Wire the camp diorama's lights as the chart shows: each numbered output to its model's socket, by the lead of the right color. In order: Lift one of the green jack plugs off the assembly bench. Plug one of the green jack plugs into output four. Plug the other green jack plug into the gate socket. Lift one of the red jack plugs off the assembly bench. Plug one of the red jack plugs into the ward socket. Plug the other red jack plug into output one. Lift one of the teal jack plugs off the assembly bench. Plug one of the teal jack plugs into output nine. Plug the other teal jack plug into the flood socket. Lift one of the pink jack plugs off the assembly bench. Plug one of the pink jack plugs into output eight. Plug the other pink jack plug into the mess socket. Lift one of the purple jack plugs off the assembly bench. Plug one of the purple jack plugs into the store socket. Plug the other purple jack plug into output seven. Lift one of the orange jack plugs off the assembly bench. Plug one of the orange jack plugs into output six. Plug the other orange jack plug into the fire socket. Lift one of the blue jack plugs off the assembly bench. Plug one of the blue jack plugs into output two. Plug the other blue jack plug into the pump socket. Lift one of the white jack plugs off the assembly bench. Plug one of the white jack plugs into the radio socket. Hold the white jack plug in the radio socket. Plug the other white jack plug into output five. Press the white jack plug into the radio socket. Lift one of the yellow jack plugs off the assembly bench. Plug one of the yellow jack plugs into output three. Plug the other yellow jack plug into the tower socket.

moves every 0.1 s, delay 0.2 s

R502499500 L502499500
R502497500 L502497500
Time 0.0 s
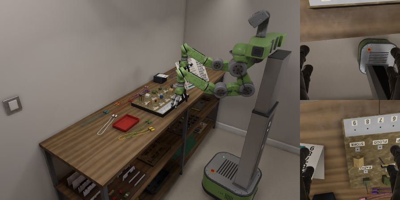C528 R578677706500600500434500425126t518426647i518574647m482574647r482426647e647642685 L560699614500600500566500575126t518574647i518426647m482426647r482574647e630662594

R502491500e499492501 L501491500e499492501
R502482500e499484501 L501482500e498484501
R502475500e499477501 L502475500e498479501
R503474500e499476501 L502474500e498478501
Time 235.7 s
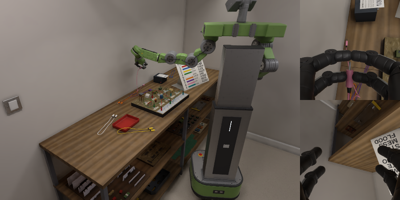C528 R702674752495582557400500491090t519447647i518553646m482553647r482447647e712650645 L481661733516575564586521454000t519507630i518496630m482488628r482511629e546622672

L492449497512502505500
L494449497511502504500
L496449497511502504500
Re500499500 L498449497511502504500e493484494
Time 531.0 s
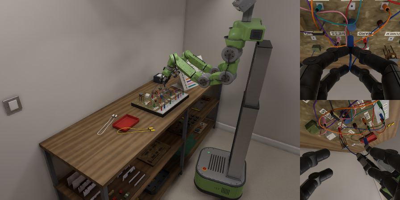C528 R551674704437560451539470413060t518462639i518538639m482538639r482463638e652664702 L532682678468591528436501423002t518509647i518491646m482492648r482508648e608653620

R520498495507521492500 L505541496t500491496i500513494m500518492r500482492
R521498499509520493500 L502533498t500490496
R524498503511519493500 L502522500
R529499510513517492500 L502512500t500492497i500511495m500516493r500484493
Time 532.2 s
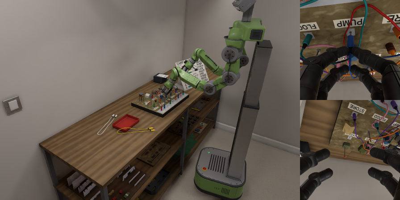C528 R574675711444582513478500403060t518462639i518538639m482538639r482463638e672666689 L535705675466589531431499428003t518509647i518491647m482492648r482508648e618664612

L501500497505496503500
L501502498
L500503500
L498504502
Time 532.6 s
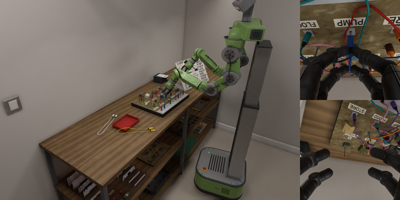C528 R575675711444582513478500402060t518462639i518538639m482538639r482463638e672666689 L535705675463586534434501425003t518509647i518491647m482492648r482508648e621665610

L498504502
L500504501
L502504499
hold
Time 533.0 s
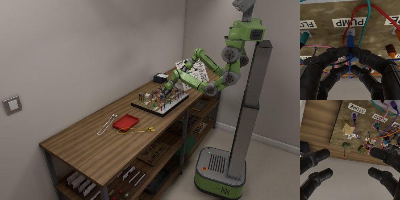C528 R574675711444582513478500402060t518462639i518538639m482538639r482463638e672666689 L534707675462586534434501425003t518509647i518491647m482492648r482508648e621666610

hold
Lt500494498i500508497m500512495r500487495
hold
L500501500
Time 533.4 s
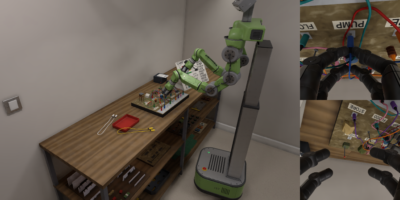C528 R575675711444582513478500402060t518462639i518538639m482538639r482463638e672666689 L535708675462586534434501425002t518509647i518491647m482492648r482508648e621666610

L500503501t500493497i500510496m500514494r500486494
L500505500t500492496i500511495m500516493r500484493
L501507499t500491496i500513495m500517492r500483492
L501508499i500514494m500518491r500482491
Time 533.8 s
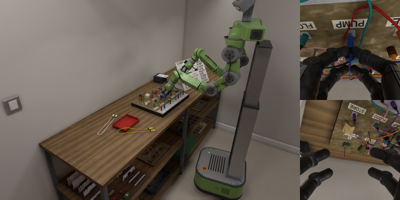C528 R574675711444582513478500402060t518462639i518538639m482538639r482463638e672666689 L534708676462586534434501425002t518509647i518491647m482492648r482508649e621666610

L501509499t500490496m500519491r500481491
L501509499
Li500514494
hold
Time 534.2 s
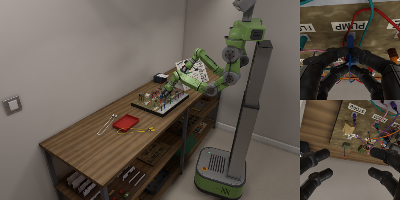C528 R575675711444582513478500402060t518462639i518538639m482538639r482463638e672666689 L534710676462586535434501425002t518509647i518491646m482492648r482508648e621666610

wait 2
L501502499t501495497i500509496m500513493r500487493
L501500499t501514502i500488502m500490500r500510500
L502498499t501536501i500464502m500464500r500536500
L504495497t500541500i500463502m500459500r500544499
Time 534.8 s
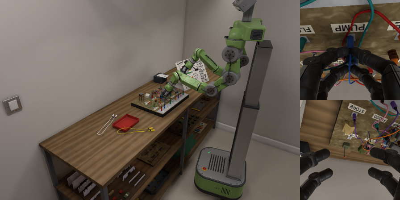C528 R575675711444582513478500402060t518462639i518538639m482538639r482463638e672666689 L534711676462586534434501425002t518509647i518491646m482492648r482508648e621666610

L507491494t500531498i500465498m500463498r500537498
L509491492i500481497m500474496
L512490490i500490498m500482496
L513488488m500488497
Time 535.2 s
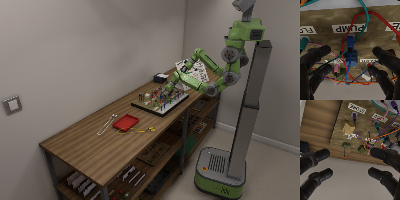C528 R574675711444582513478500402060t518462639i518538639m482538639r482463638e672666689 L536709674462586534434501425075t518548647i518457648m482456648r482545648e622666609

L513485488
L511481489m500497499
L510471490m500503501
L509461491500499500500m500507502
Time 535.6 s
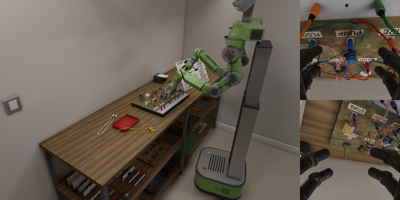C528 R574675711444582513478500402060t518462639i518538639m482538639r482463638e672666689 L541704670462586535434501425089t519553646i518447646m482440645r482553646e627666605

L511456488501497501500m500507502
L513456483501495502500m500505501
L517458476502491503500
L519463472503488504500
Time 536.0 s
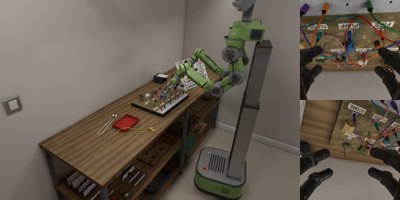C528 R574675711444582513478500402060t518462639i518538639m482538639r482463638e672666689 L545689665461585534435501424090t519553646i518447646m482444646r482553646e630664603

L513478481502491503500
L505492493
hold
hold
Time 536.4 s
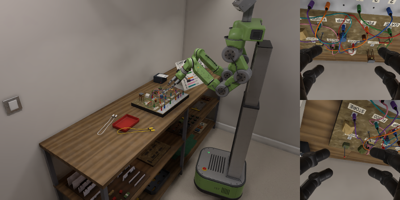C528 R575675711444582513478500402060t518462639i518538639m482538639r482463638e672666689 L551674656452582531446500416090t519553646i518447646m482446646r482553646e637662598

hold
hold
hold
hold
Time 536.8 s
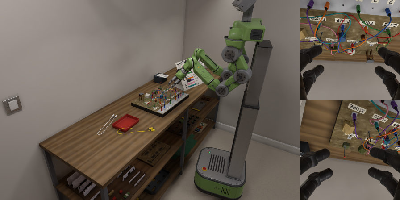C528 R574675711444582513478500402060t518462639i518538639m482538639r482463638e672666689 L551675656452582531446500416090t519553646i518447646m482446646r482553646e637661599

hold
hold
hold
B500502498
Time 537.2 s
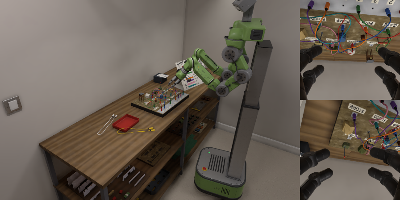C528 R575675711444582513478500402060t518462639i518538639m482538639r482463638e672666689 L551674656452582531446500416090t519553646i518447646m482446646r482553646e637661599

B500509491
B500518481
L500500497 B499528470
L499500495 B499536461
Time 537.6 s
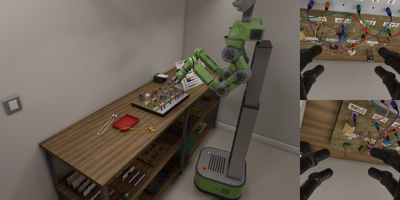C528 R575675711444582513477500403060t518462639i518538639m482538639r482463638e672666688 L551674656452582531445500416090t519553646i518447646m482446646r482553646e636661598

B500544453
B501551447
B501556441
B501559437
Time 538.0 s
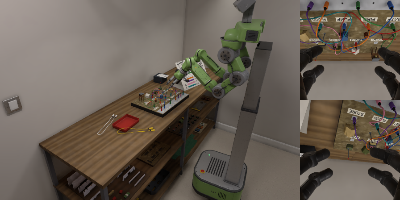C528 R578675708446582520466500406060t518462639i518538639m482538639r482463638e672666674 L549674656456582536436500423090t519553646i518447646m482446646r482553646e626661589

B501561434
B501562433
B501561435
B501558438
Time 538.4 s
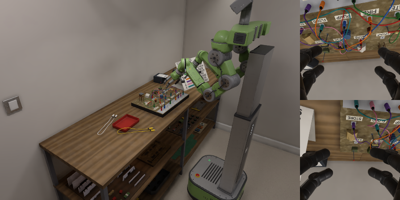C528 R583675702451582529449500414060t518462639i518538639m482538639r482463638e669666652 L544674657463582544423500436090t519553646i518447646m482446646r482553646e608661577

B501554442
B501549447
B500543454
B500535462
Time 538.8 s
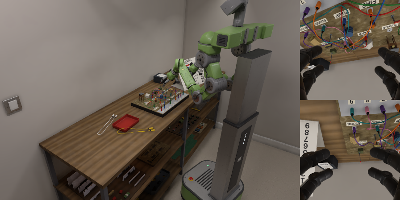C528 R586675696457582538434501425060t518462639i518538639m482538639r482463638e661666631 L539674658473582550413500452090t519553646i518447646m482446646r482553646e587661568

B500526472
B500517482
B499508491
B497505493
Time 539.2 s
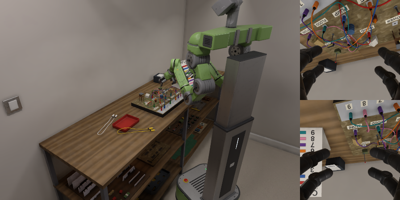C528 R587675692462582543426501433060t518462639i518538639m482538639r482463638e655666618 L536675660479582553407501462090t519553646i518447646m482446646r482553646e574661565

B491510486
B485520474
B479530462
B473538452
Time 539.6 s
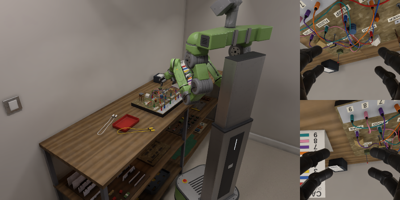C528 R590675691463582544423500436060t518462639i518538639m482538639r482463638e654666614 L538675661480582553406500465090t519553646i518447646m482446646r482553646e571661563

B469544444
B466549437
B464552433
B462555429
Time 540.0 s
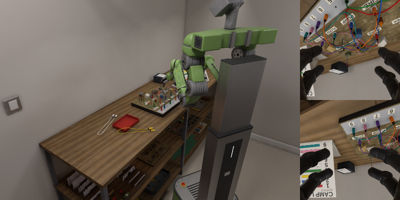C528 R598675677470582549415500447060t518462639i518538639m482538639r482463638e652666592 L543674654488582556402500478090t519553646i518447646m482446646r482553646e563661553

B463555429
B464554431
B465551434
B467547439
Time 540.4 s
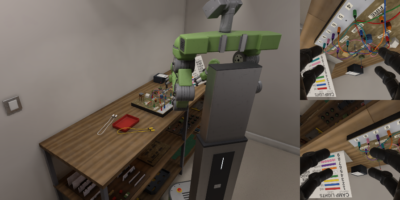C528 R609675655480582554406500465060t518462639i518538639m482538639r482463638e643666562 L550674645500582557400500499090t519553646i518447646m482446646r482553646e548661542

B471542446
B476534456
B481526466
B487517477
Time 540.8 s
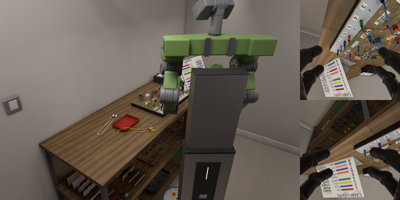C528 R613674634491582557401501483060t518462639i518538639m482538639r482463638e630666536 L553674634510582557402500518090t519553646i518447646m482446646r482553646e533661534

B494509488
hold
hold
hold
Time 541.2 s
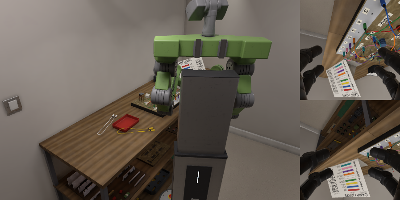C528 R614674626495582557400501491060t518462639i518538639m482538639r482463638e624666527 L554674630515582556403500525090t519553646i518447646m482446646r482553646e527661532

hold
hold
hold
Lt500502501i500498501m500499501r500502501
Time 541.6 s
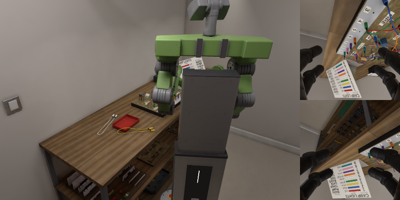C528 R615675627495582557400500491060t518462639i518538639m482538639r482463638e624666527 L555675632514582555403500525090t519553646i518447646m482446646r482553646e527661532

Lt500508501i500492501m500493501r500508501
Lt500512502i500485501m500486501r500515501
Lt500515501i500483500m500483500r500517500
Lt500514499i500487499m500487499r500513499
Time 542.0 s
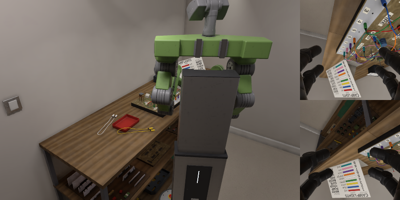C528 R614675626495582557400500491060t518462639i518538639m482538639r482463638e624666527 L554674631514582555403500525095t519556647i518444647m482444647r482556647e527661532

Lt500507499
Lt500504499
Lm500499500
hold
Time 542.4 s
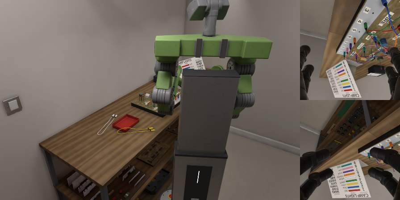C528 R614675626495582557400500491060t518462639i518538639m482538639r482463638e624666527 L555674631514582555403500525126t519573647i518427647m482427647r482573647e527661532

Rt500497502i500502501m500503502r500497502
Rt500487507i500512506m500512507r500487507
Rt500477509i500525509m500525509r500475509
Rt500471506i500531506m500530506r500469506
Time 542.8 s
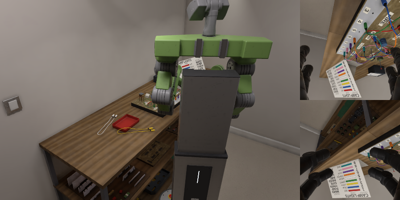C528 R614675626495582557400500491061t518462639i518539639m482539639r482462639e624666527 L555674631514582555403500525126t519574647i518427647m482426646r482573647e527661532

Rt500480502i500520502m500520502r500480502
Ri500512499m500512499r500488499
Rt500493498m500505499
Rt500495499
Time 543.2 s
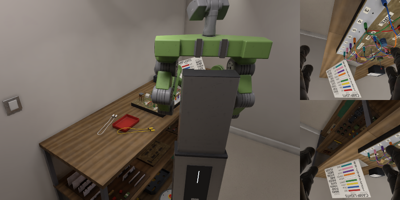C528 R614675626495582557400500491121t519432648i518569647m482569647r482431647e624666527 L555674631514582555403500525126t519574647i518427647m482426647r482573647e527661532

Rt500497499
Rr500499500 Lt500499500i500501500m500501500r500499500
L487504506499499503500t500493500i500507500m500507500r500493500
L470510516496499507500t500488500i500512500m500512500r500488500
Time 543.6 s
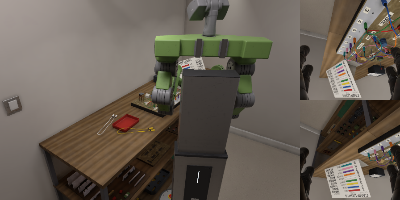C528 R614675626495582557400500491126t519425646i518574647m482574647r482427647e624666527 L555674631514582555403500525126t519574647i518427647m482426647r482573647e527661532

L458513521494498508500t500489500i500511500m500512500r500489500
L454513520494498508500t500491500i500511500m500511500r500489500
L452513515494498507500t500494500i500511500m500511500r500489500
L452512511493498506500t500495500i500511500m500511500r500489500
